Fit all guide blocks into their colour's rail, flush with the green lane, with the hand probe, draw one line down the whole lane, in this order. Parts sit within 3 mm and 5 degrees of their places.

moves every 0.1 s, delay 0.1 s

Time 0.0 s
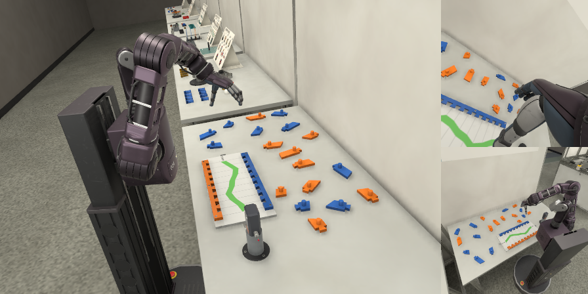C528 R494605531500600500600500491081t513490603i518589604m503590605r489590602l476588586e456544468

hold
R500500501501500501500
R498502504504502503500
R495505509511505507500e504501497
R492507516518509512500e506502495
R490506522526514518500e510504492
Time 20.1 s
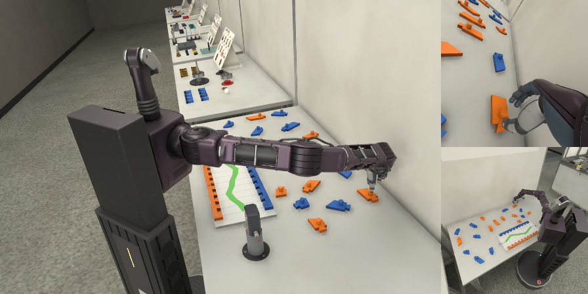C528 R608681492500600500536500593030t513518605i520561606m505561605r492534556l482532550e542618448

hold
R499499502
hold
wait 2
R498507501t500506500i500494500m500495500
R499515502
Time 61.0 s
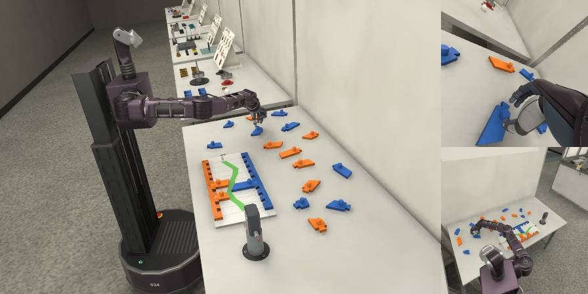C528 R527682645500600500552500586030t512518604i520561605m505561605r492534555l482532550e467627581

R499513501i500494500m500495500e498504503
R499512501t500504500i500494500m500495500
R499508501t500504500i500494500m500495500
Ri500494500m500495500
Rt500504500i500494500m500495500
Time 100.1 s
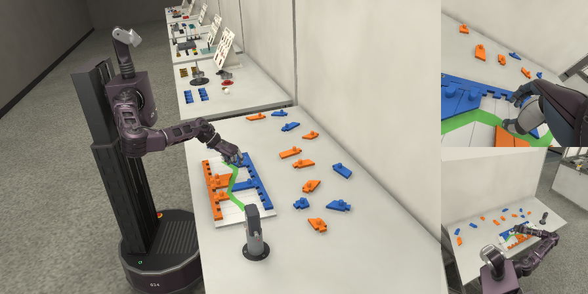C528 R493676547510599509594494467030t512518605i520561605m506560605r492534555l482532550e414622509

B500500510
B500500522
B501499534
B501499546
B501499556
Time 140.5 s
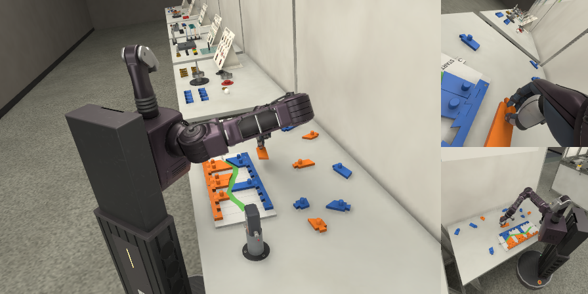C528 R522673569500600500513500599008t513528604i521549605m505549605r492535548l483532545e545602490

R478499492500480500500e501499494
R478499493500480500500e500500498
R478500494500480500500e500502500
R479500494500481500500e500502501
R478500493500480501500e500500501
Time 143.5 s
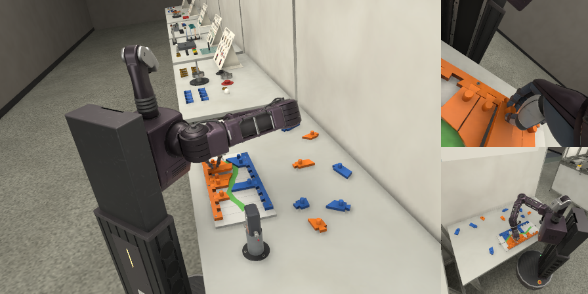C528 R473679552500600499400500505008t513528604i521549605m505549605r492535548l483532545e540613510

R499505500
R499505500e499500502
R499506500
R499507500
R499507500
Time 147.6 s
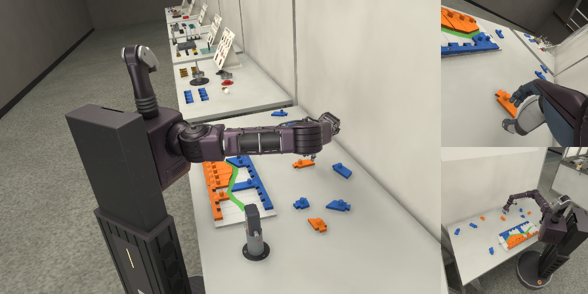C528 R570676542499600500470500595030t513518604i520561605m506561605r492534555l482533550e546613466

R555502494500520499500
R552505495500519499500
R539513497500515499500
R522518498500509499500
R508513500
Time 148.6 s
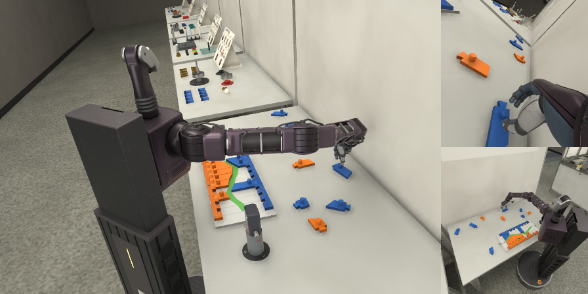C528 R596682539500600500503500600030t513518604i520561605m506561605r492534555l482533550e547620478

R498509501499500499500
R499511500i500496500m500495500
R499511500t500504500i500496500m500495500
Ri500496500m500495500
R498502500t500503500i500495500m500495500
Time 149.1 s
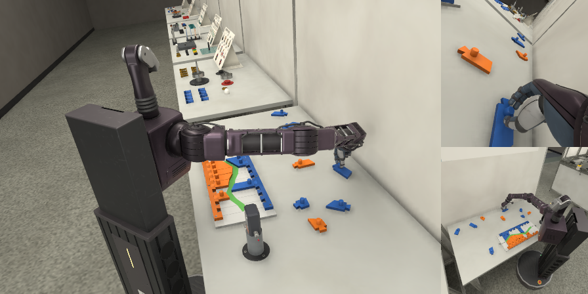C528 R596686539500600499503501600020t513523604i520556605m506555605r492534555l482533550e547622479

Rt500503500i500495500m500495500
Rt500504500i500495500m500495500
Rt499500500i500495500m500499500
Rt500502499i500499499m499499499
Rt501508498i499498499m499497499r500500499
Rt502513496i499496498m499495498r500500497l500500498
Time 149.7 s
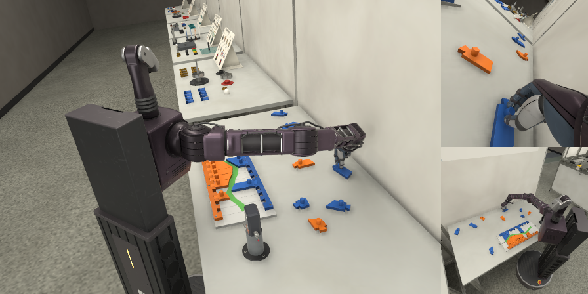C528 R596687539500600499503501600012t512525605i520549606m506549605r492534555l482533550e547623479

Rt501510497m500496498
R499498500m500495498l501500498
R499491500r500500498l501501498
R499482500r500500498e501487497
R498474500r500500498l500500498
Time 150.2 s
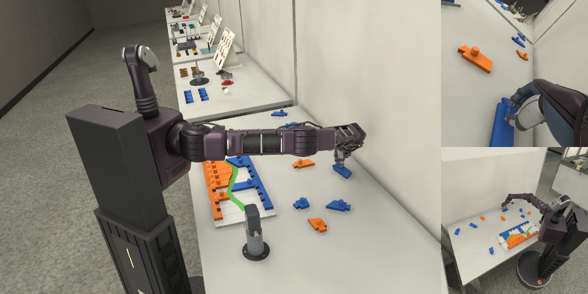C528 R596686539500600499503501600009t513527604i520549605m505549605r492533552l483533547e547622479

R498470500
R498473500t500510497i499495498r500500498l500500498
R499479500
R499488500r500501498
Rt501512496i498494498m500494497l500501499
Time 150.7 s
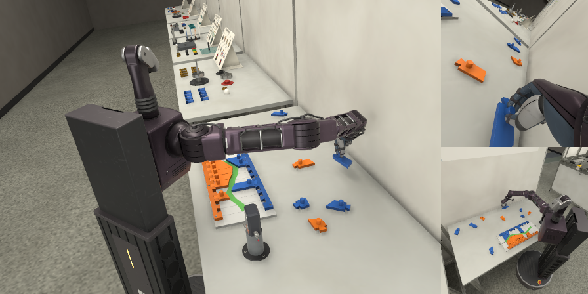C528 R596674539500600499503501600009t512527604i520549605m505548605r492533549l482533544e547615476

Rt501513496
R498499500r499501499
Rl500501499
Ri499493498r500501499
Rr500501500l501499501
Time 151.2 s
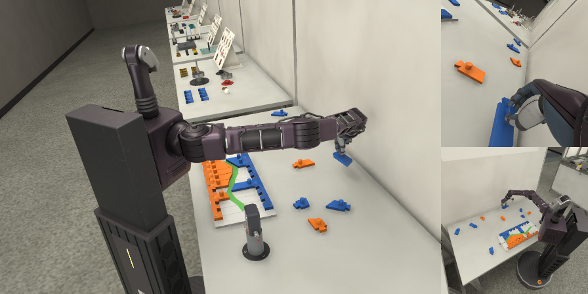C528 R596673539500600499503501600009t512527604i519549605m505548605r492535547l482534543e547615476

Rl501499501
hold
Rl501499501
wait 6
R486499506500506500500
R472499512500512500500
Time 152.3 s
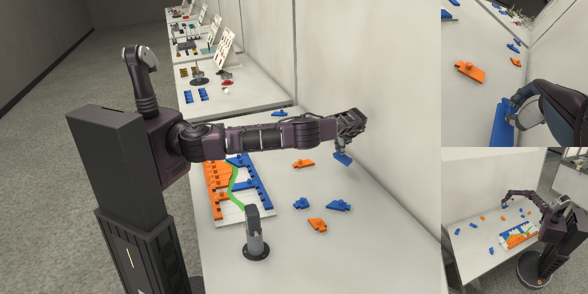C528 R596673539500600499503501600009t512527604i520549605m505548605r492536548l483533544e547615476

R459498517500517500500
R453498519499519500500
R450499521499520500500e498488491
R449499523500520500500e499497496
R450499523500521500500e501503505
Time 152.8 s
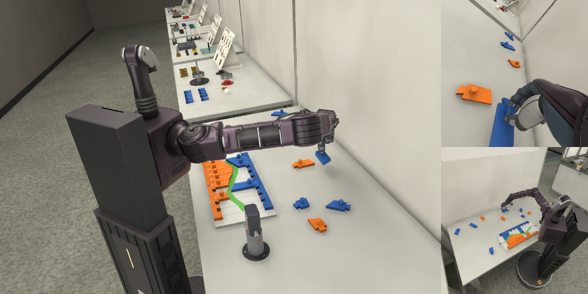C528 R580673546501600498527502596009t512527604i520549605m505548605r492536548l483533544e546607468

R452499522500521500500e502500514
R452499522500521500500e502497524
R454499521500520500500
R462499517500516500500
R472498513500512501500
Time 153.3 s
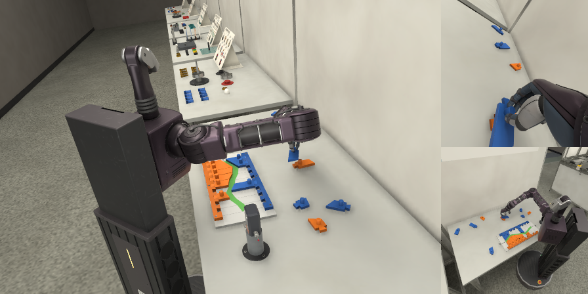C528 R553673558500600497561502579009t512527604i520549605m505548605r492536548l483533544e547607476

R484499507500507501500
hold
hold
hold
hold
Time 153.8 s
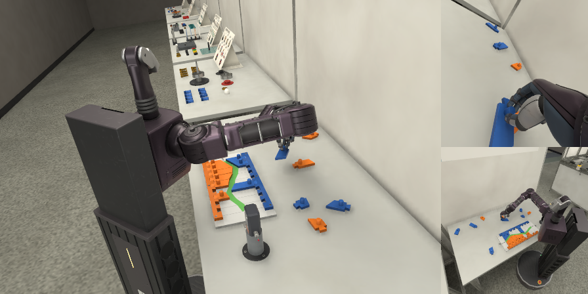C528 R545673561499600498570502571009t512527604i520549605m505548605r492536548l483533544e547607482

hold
B500503495
B500508487
R498499500500500499500 B500515477
B499521468
B499527458
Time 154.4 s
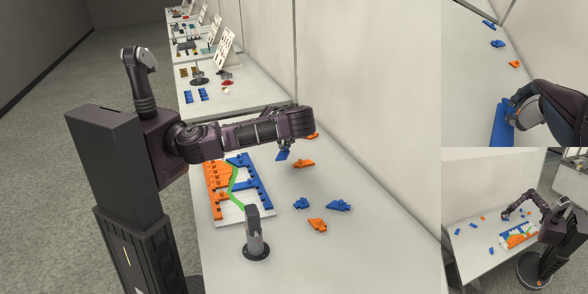C528 R546673558499600498573502568009t512527604i520549605m505548605r492536548l483533544e544607480

B500532449
B501537442
B501541435
B501545428
B501548423
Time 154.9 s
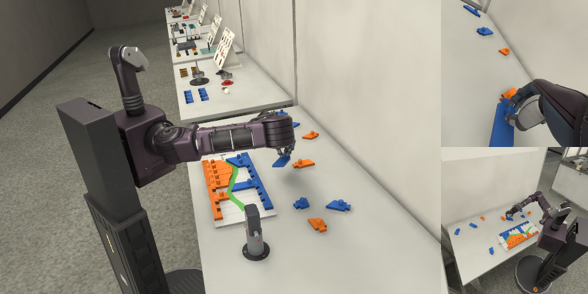C528 R543673544499600498585502552009t512527604i520549605m505548605r492536548l483533544e527607469

B501551420
B502553416
B502555414
B502554415
B502555414
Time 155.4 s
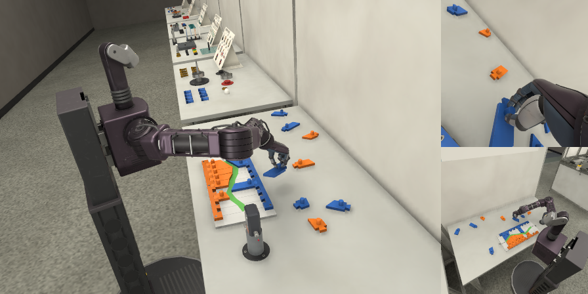C528 R534672526499600498597502525009t512527604i520549605m505548605r492536548l483533544e499607459

B502553415
B501551418
B501548425
B501546429
B501541435
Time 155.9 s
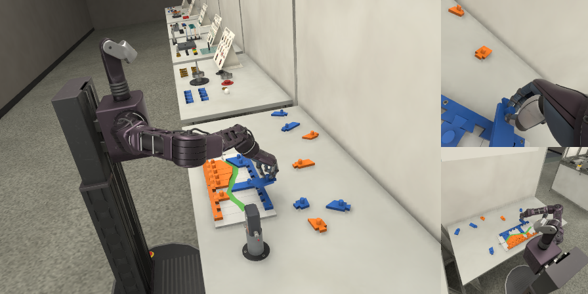C528 R521672511498600499600502496009t512527604i520549605m505548605r492536548l483533544e467607457

B501536442
B500531450
B500526458
B499521468
B500515477
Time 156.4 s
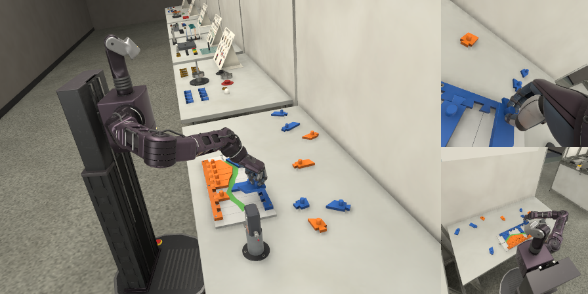C528 R511672504498600499597502478009t512527604i520549605m505548605r492536548l483533544e446607462

B500508487
hold
hold
hold
hold
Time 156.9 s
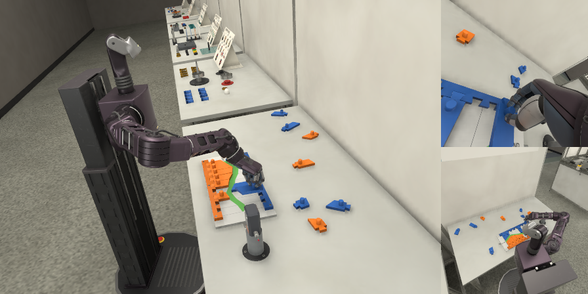C528 R509673503498600499597502475009t512527604i520549605m505548605r492536548l483533544e442607463

hold
hold
hold
R499504507
R499510512500499500500
R500515511
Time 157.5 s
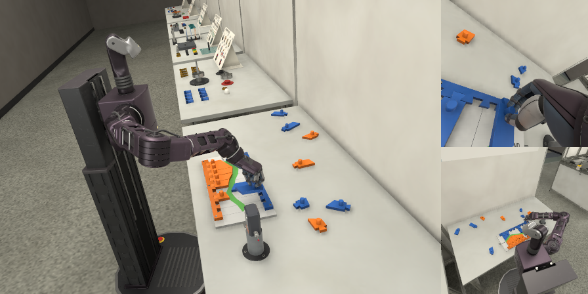C528 R509673504498600499597502475009t512527604i520549605m505548605r492536548l483533544e442607463

R500516505
R499510501
hold
hold
hold
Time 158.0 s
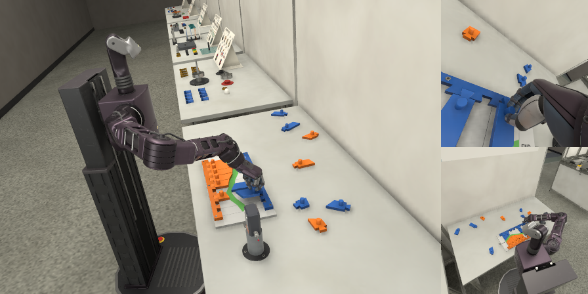C528 R509679506498600499597502475009t512527604i520549605m505548605r492536548l483533544e445611465

R499502502500499499500
R499505502500498499500
R499507501
R499506500
R499505501
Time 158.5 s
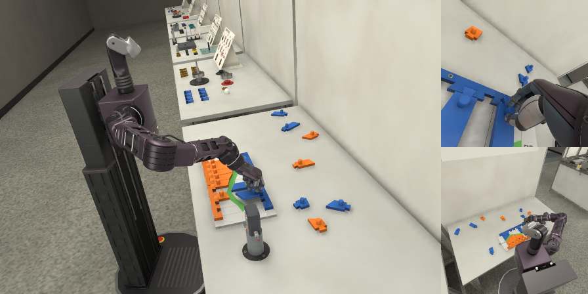C528 R509681506499600499597501477009t512527604i520549605m505548605r492536548l483533544e445612465

R500505501
R500506501
R499507501
hold
hold
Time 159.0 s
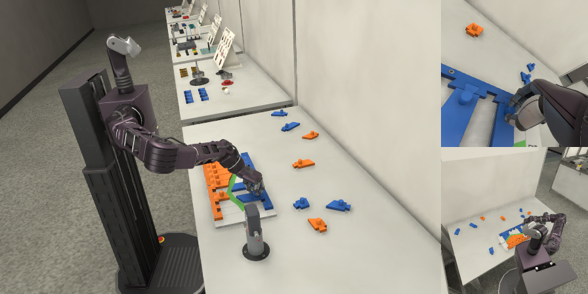C528 R509684506499600499597501477009t512527604i520549605m505548605r492536548l483533544e445614465

R500500501
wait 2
Rt500507498i499497499m500497499l500499501
Rt501500500i500500501m500499500l500500501
Rt500498500i500502500m500502500l500501500
Rt500496500i500504500m500504500l500501499
Rt500491500i500511500m500512500r500500501l500500501
Ri500510500m500511500r500499504l501499502
Rt500496500m500507500r500499503l500499504
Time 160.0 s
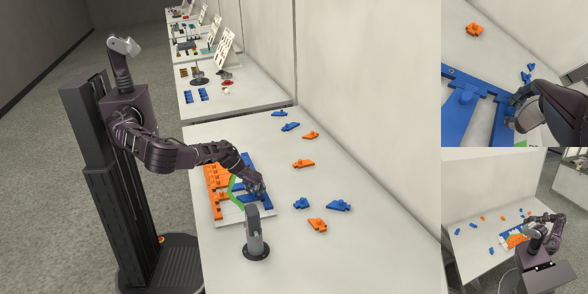C528 R509685506499600499597501477024t513520604i520557606m505557605r492536548l482533545e445614465

Rr500498503
Rr500498503l500500502
hold
Ri500499500r500500502l501500501
hold
R501492502r500500501l500500501
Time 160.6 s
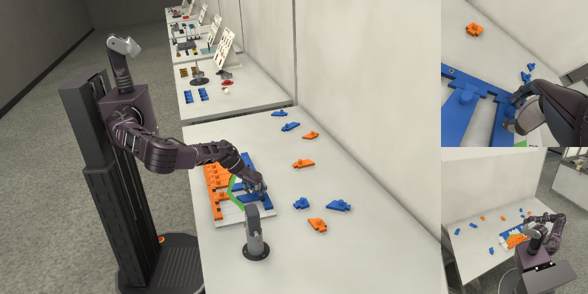C528 R509685506499600499597501477030t513518604i520561606m505561605r492533554l482532549e445614465

R503479504r500500501e500486500
R512474513500498499500
R525480526500497499500r500501501
R536490534500496500500
R541495538500496500500
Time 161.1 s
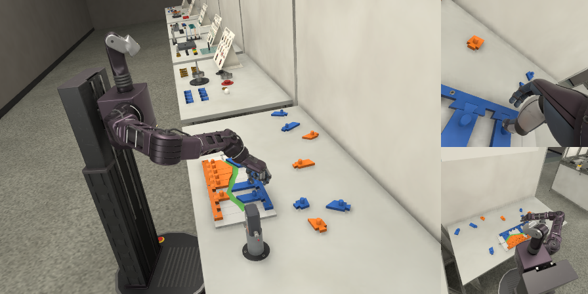C528 R516676513499600499598501480030t513518604i520560606m505561605r492534555l482532550e449609468

R541498539500495500500e534500537
R540499539500495499500e532500540
R540499538500495499500
R540499538500496499500
R540500538500496499500
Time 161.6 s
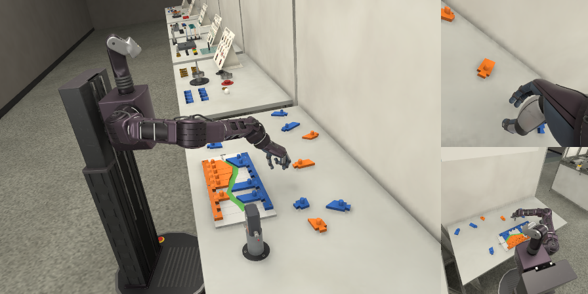C528 R537676533499600499599501488030t513518604i520560606m505561605r492534555l482532550e466610488

R540500538500495499500
R540501538500495499500
R539504537500496499500
R532510530500497498500
R520516520500498498500
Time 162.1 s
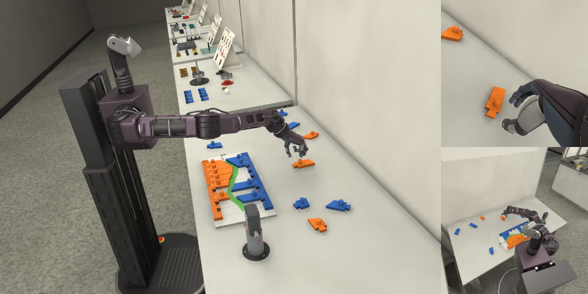C528 R557677552498600500600502496030t513518604i520560606m505561605r492534555l482532550e476617515

R510516509
R503509502500499499500
hold
hold
hold
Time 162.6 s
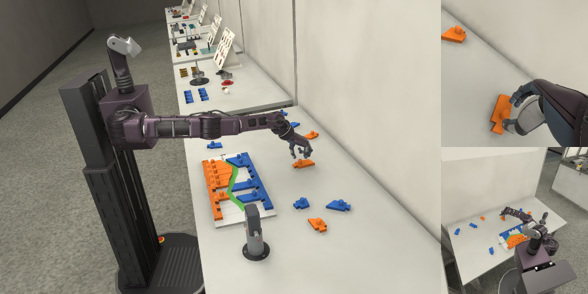C528 R561682555500600500600500498030t513518604i520560606m505561605r492534555l482532550e477624528

hold
hold
hold
R499499500
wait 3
R499504501t500505500i500494500m500495500
R498509501
R498512501i500494500m500495500
R499512501t500504500i500494500m500495500
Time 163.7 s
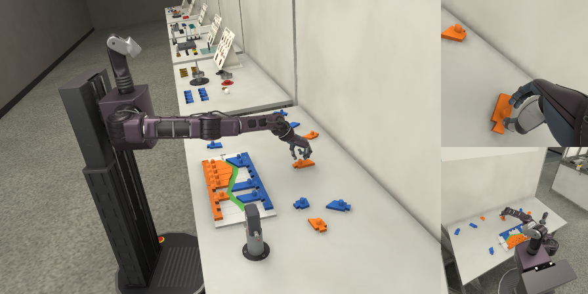C528 R561683555500600500600500498023t513521604i520556606m505557605r492534555l482532550e477625528

R499508501t500504500i500494500m500495500
Ri500494500m500495500
Rt500504500i500494500m500495500
Rt500499500i500499499m500495500
Rt500501500i500497499m500499500
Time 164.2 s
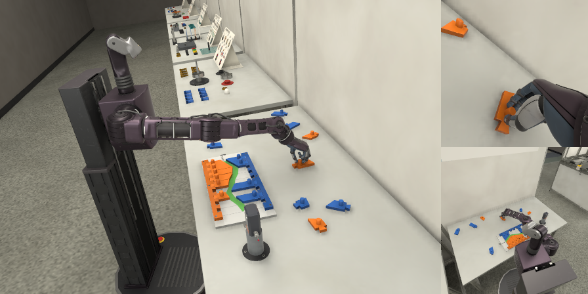C528 R561687555500600500600500498011t513525605i520548606m505550605r492534555l482532550e476628530

Rt501507498i499495498m500498498
Rt501513496i499493498m500497497r500500497l501501498
Rt501511497i499495498m500497498
Rl501500498
R499497501t501510497i498494498m499496498r500500498l500500498
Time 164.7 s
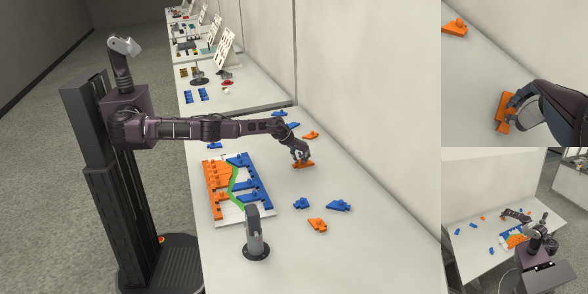C528 R561687555500600500600500498009t513526604i521547605m506549605r492534553l482533548e476628530

R499488501r500500498e500497494
R499477500r500500498l500500498e501493489
R499472499
R499473500m500496499r500500498l500501498
R499483501
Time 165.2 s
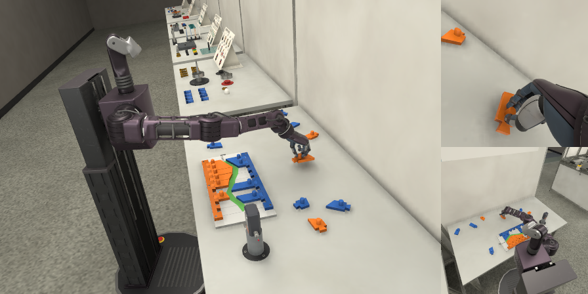C528 R561680555500600500600500498009t512527604i520547606m505549604r492534550l482533545e477625526

hold
R499499501r500501498l500501499
Rt502510497m500495498
Rl500501499
Rl501499501
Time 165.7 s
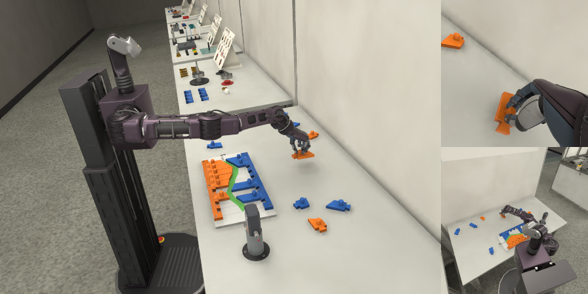C528 R561676555500600500600500498009t513527604i520547606m505549605r492535548l482535543e477623525

R499499501m500496498
Rt501510497
Rl501499501
hold
Rl501499501
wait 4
R489493493
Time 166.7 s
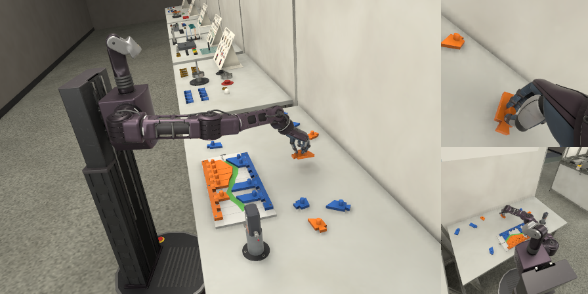C528 R561676555500600500600500498009t513527604i520547606m505549605r492535548l483533545e477623525

R478489484500501499500
R465490472
R457495468
R453498465501501500500e477491438
R453499465
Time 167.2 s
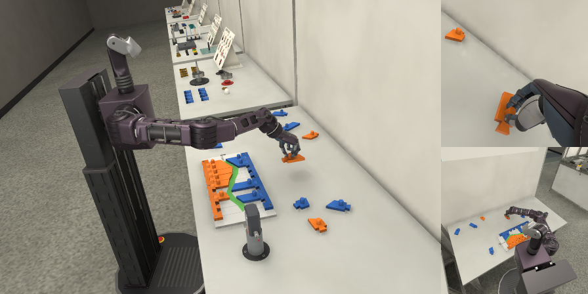C528 R546673544502600500600498497009t513527604i520547606m505549605r492535548l483533545e473619503

R454499466501501500500
R453500465
R453500465501501500500
R454500465
R454500466500501500500e458496461
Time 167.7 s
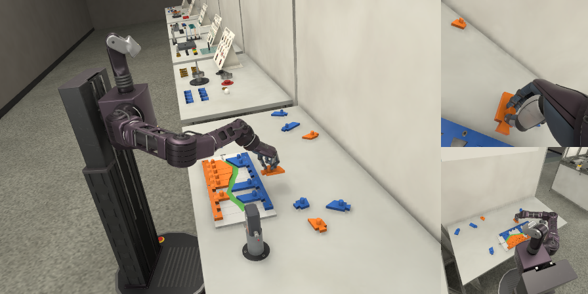C528 R524673526503600502600497495009t513527604i520547606m505549605r492535548l483533545e458617476

R453499466500501500500e455497465
R453499466e451497467
R453498465501501500500
R454500466501501499500
R454501465
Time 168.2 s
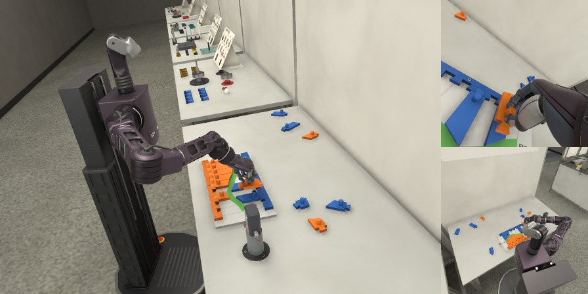C528 R501672508505600503600496493009t513527604i520547606m505549605r492535548l483533545e435616459

R454502466
R458505469500500500500
R471512480
R485519490
R496514497
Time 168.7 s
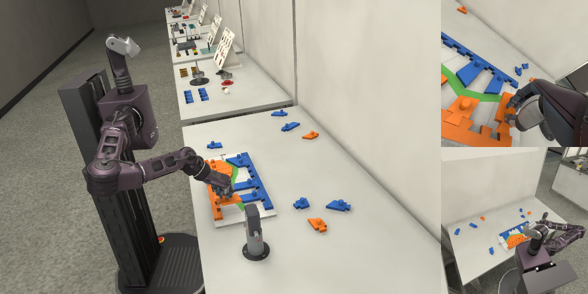C528 R482676493506600503600494493009t513527604i520547606m505549605r492535548l483533545e407617451

hold
R500500500500501500500
hold
R500500501
hold
R500501501
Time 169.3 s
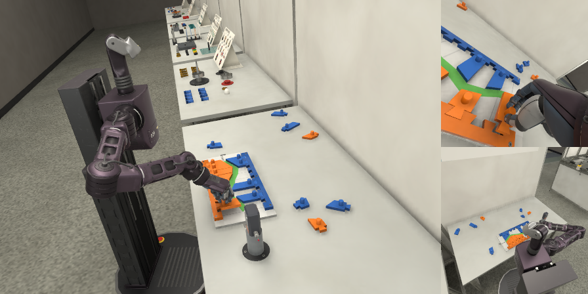C528 R482679492505600504600495492009t513527604i520547606m505549605r492535548l483533545e406618451

R500503501500499499500
R500504501
hold
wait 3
R501500501
hold
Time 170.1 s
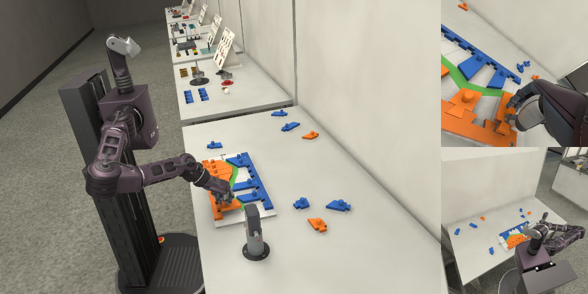C528 R482680492506600504600494493009t513527604i520547606m505549605r492535548l483533545e406618451

R501500501
hold
hold
R500501502
R501503502500501501500
R501505502
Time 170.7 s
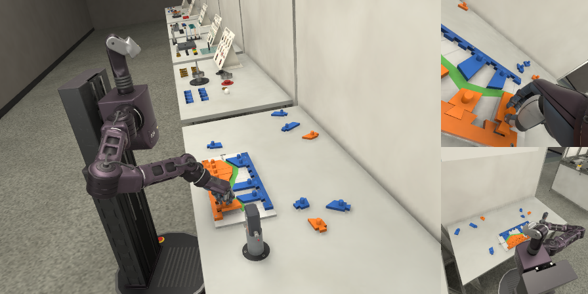C528 R482680492506600504600494493009t513527604i520547606m505549605r492535548l483533545e406618451

R500506501
R499506501
R499505501
R500505501
R500504501
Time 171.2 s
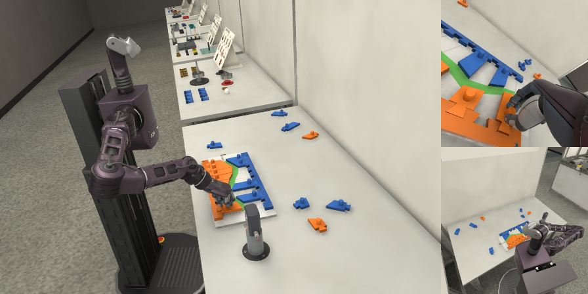C528 R482684493505600504600495492009t513527604i520547606m505549605r492535548l483533545e408619451

hold
hold
R500500501
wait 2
Rt501505499i499497499m500498499
Rt501500500i500500501m500499500
Rt500498500i500502500m500502500
Rt500496500i500504500m500504500
Rt500490500i500514499m500511500r500500501l500500501
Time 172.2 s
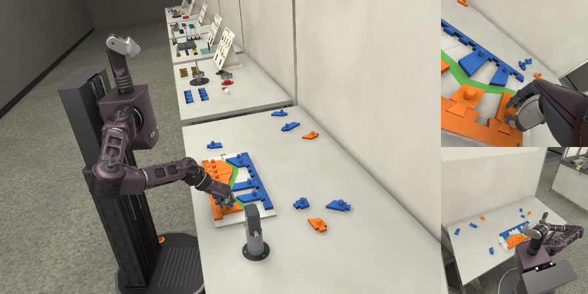C528 R483684493505600504600495492011t513525604i520548607m505550605r492535548l483533545e408619451

Rt500492500i500513499m500510500r500498503
Rt500497500i500508499r500499505l500500503
Rm500502500r500500503l500500503
Rr500500502
Rr500500502
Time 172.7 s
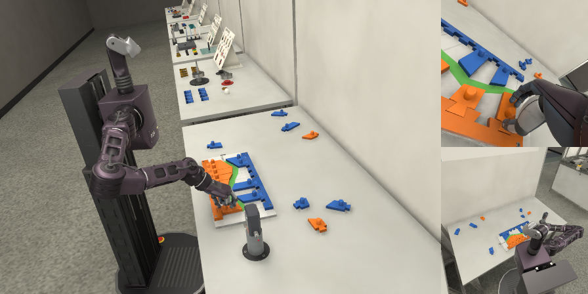C528 R483685493505600504600495492031t512518604i520561605m505561605r492534552l482533548e408619451

R501493501l500500501
R504480501500501500500i500499500r499500502l500500501
R516475501500506500500l500500501
R534480500500512501500e533494504
R548489500499516502500r500500501e551494509
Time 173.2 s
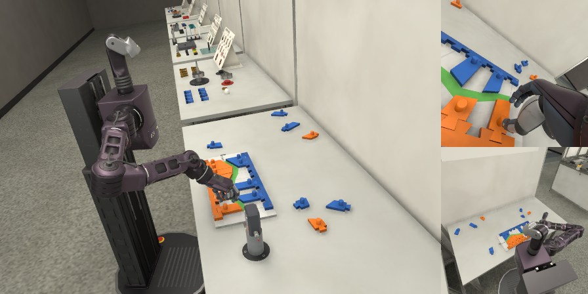C528 R486678493506600504599495487030t513518604i520560605m505561605r491533555l482533550e409618451

R553495500499518502500
R553499500499519501500
R553499500499519501500
R552499500499519501500
R552500500499519501500
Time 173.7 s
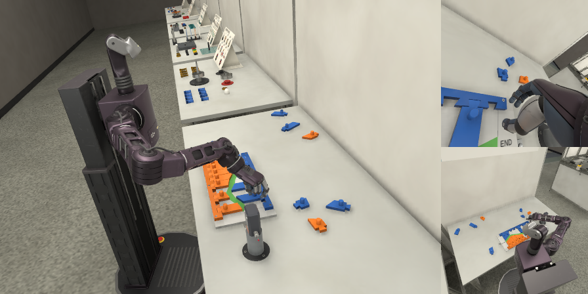C528 R513676492503600502590498457030t513518604i520560605m505561605r492533555l482533550e435617459

R553500500499519500500e547502534
R553500500499519500500e547502540
R552501500499519501500e545504546
R550505500499518501500e542509552
R540510500499515500500
